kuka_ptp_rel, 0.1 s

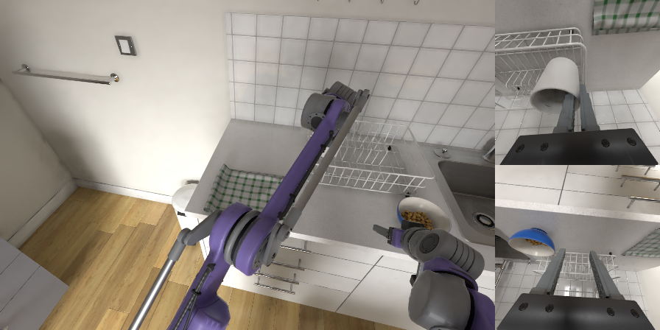R joints 18 -9 118 18 47 -26, 462 -278 129, 67 0 -74, 0 100 0, 48. L joints -23 52 70 -17 59 31, 739 -82 210, 52 2 -86, -5 100 0, 8. Torso joints 332. Camera 37 18 707, 71 16 -69, 22 -98 0

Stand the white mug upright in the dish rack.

L: PTP_REL {A1 -0.01, A2 0.44, A3 0.33, A4 0.14, A5 0.25, A6 -0.07}
L: GRIP(0.3)
